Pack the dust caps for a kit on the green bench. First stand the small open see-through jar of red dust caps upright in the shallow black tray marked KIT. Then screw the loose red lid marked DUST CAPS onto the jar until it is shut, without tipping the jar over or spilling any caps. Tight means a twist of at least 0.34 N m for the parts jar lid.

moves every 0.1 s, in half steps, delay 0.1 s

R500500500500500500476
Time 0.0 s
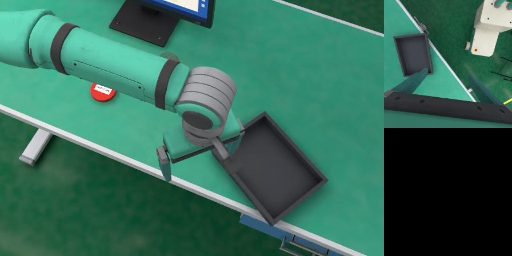C565 R503688315499600500407499463128e410615340

R498504512
R494512530502500500500
R487522554504500502500
R483530576504500502500
R481536592504502502500
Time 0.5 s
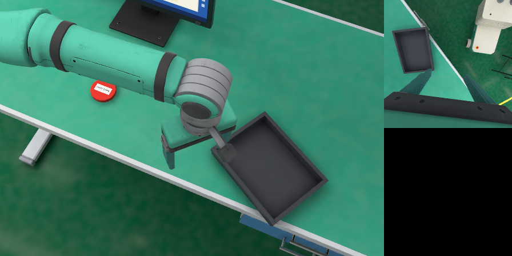C565 R501693326498600501407499463104e407618341

R481540596506502502500
R481542596508500502500
R481540598
R483540598506500502500
R483540598508502502500
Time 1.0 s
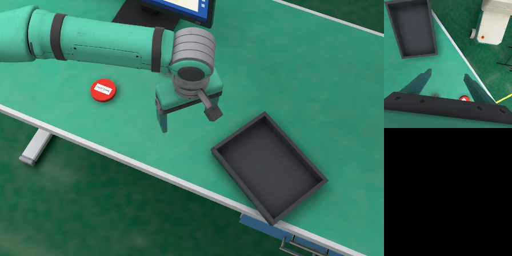C565 R496703350497600505407499463104e403623342

R483540598508502502500
R481540600506500502500
R481540600506500500500
R479542598508500500500
R481544598508502502500
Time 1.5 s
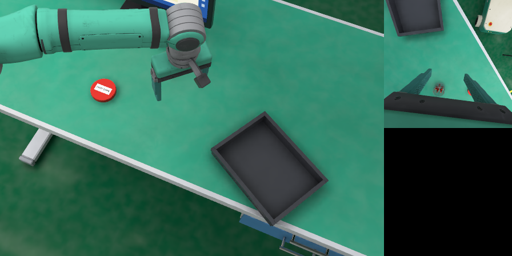C565 R491716380494599511407499464104e404632342

R485540598508502502500
R483540598508500502500
R483538596508500500500
R485534586506502502500
R485528576508502502500
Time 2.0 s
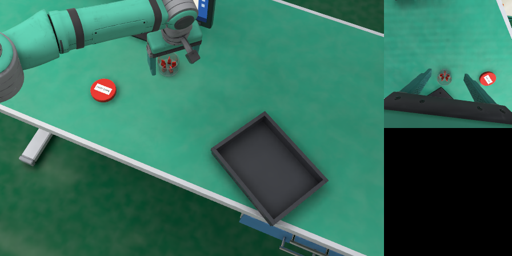C565 R486726404493599515406499465104e410638342

R491524558
R493516542506500500500
R500508526
hold
hold
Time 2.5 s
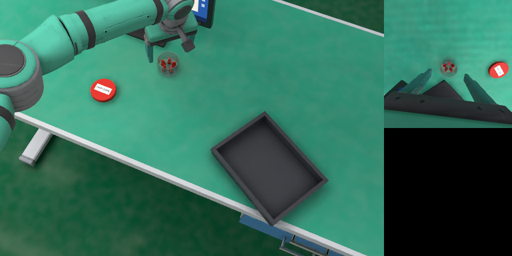C565 R484731417492598519406499465104e418644341

hold
hold
R500500500
R500504500
R498514500
R498526502
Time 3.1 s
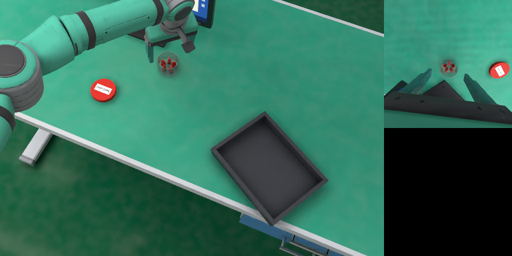C565 R484731417492598519406499465104e418644341

R494540504
R492546504
R494540506
R500530506
R500524504
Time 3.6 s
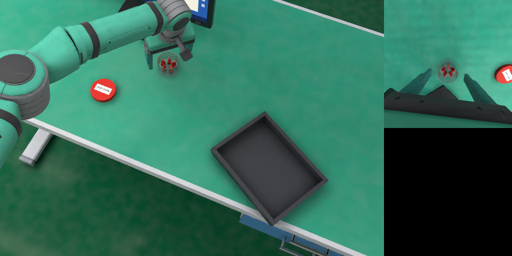C565 R483742418492598519406499465104e420650340

R500518502
R500508502
hold
R500498500500500500460
R500498500500500500460
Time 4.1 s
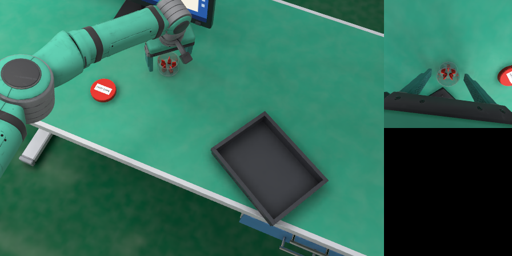C565 R483745418492598519406499465104e421652339

R500500500500500500460
R500500500500500500460
R500500500500500500490
R502492498500500500490
R502478494500500500490
R502458490
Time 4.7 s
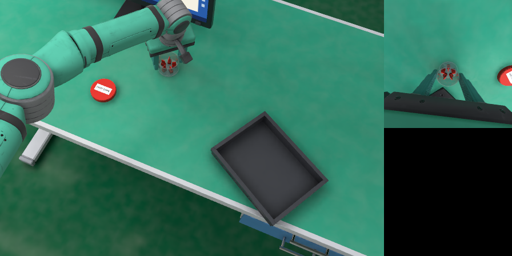C565 R483744418492598519406499465069e421652339

R504442486
R508442482
R514452478
R512470482
hold
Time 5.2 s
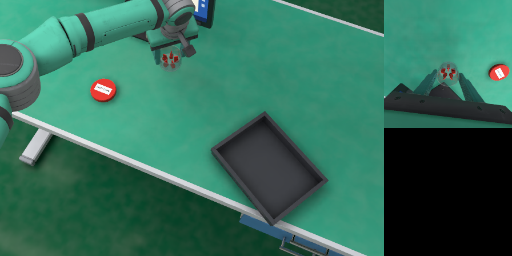C565 R486730413492598519406499465069e416642341

hold
hold
R502498498
R510498488500496500500
R522498474500490500500
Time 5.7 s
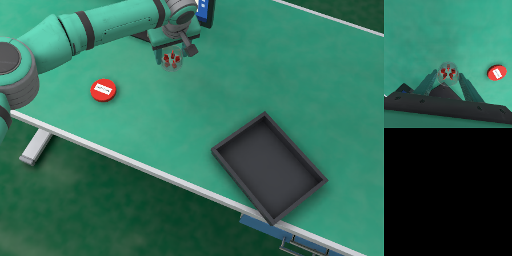C565 R486730412492598519406499465069e417642341

R539498456500482500500
R553498443500478500500
R561498431500476502500
R563498423500476502500
R567500421500476500500
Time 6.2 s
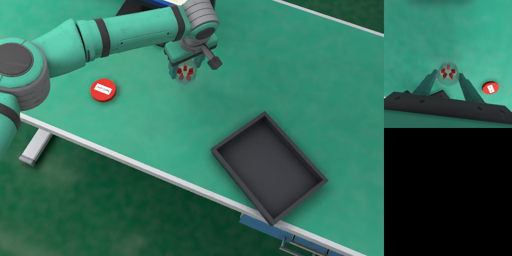C565 R498729399489598518413499450069e423641339

R567502419500476498500
R569504417498478500500
R569502421498478500500
R569500421500476500500
R567496421500476500500
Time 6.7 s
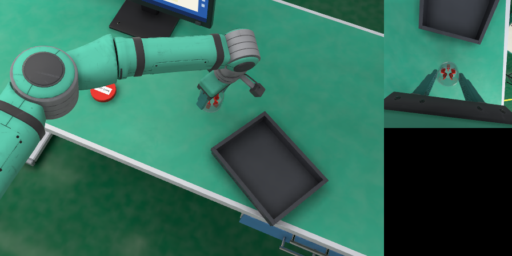C565 R518730375485598514429499430069e441641333

R567496421500476500500
R565496421500476500500
R563496421500476498500
R563498423500478498500e556512465
R563498423500478500500
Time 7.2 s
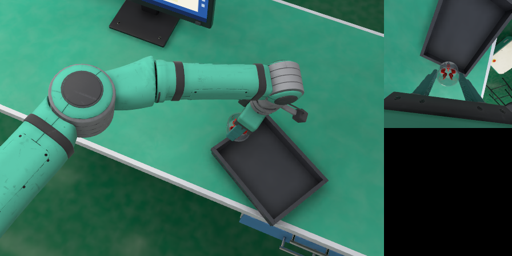C565 R534729354482598511445499416069e454642326

R561504423500476500500
R555516433500476500500
R545530445500478500500
R532542462500482498500
R520548478500488498500
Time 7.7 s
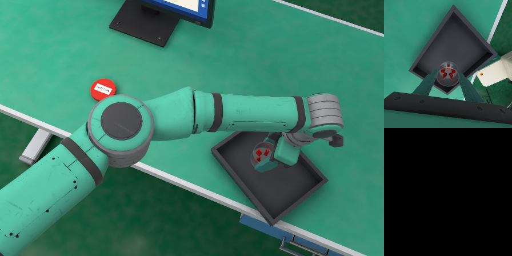C565 R550734333480598506467499406069e472648312

R510546490500494500500
R504538496
R502528500
R502516500
R500508500
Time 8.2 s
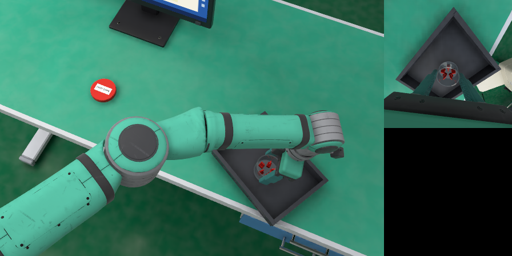C565 R553744331480598505471499404069e475653308

hold
hold
R500500500
hold
R500500500
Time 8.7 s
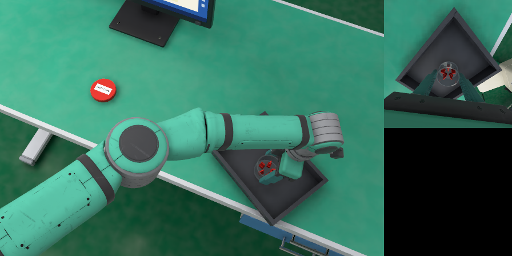C565 R553744331480598505471499404069e475653307

hold
R498500502500500500514
R498500502500500500513
hold
hold
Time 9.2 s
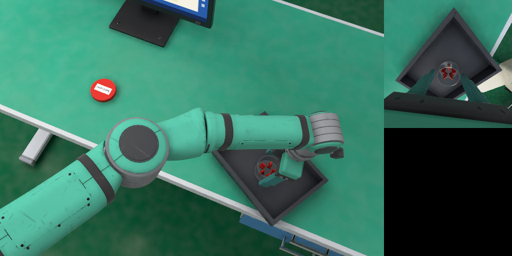C565 R553744331480598505471499404082e475653308

hold
R500488496
R498470496
R486450506
R470432516500498500528
R444448529500494500500
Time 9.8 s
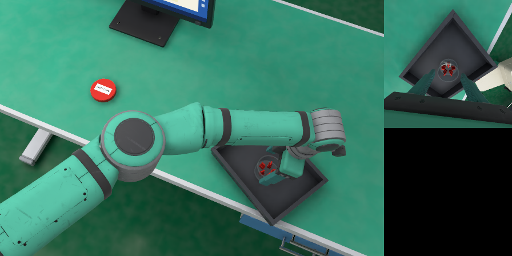C565 R551736332480598506471500404087e470647314

R419480541498490498500
R405502549498480498500
R403504549498472496500
R405506547498470496500
R405504549498470496500
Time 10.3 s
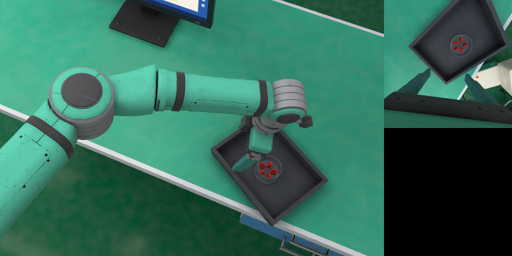C565 R531732343482598503485500401110e449644329

R407502547498470496500
R407502549498468496500
R409502549500468496500
R407502549500470496500
R405500549500470496500
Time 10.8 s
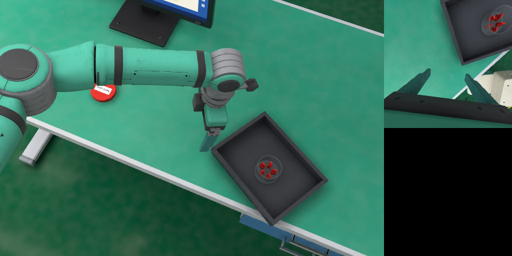C565 R505733357487599498515500401110e421644340

R407500549500470496500
R405502551502470496500
R405502551502470496500
R405502551502470496500
R407504549502470496500
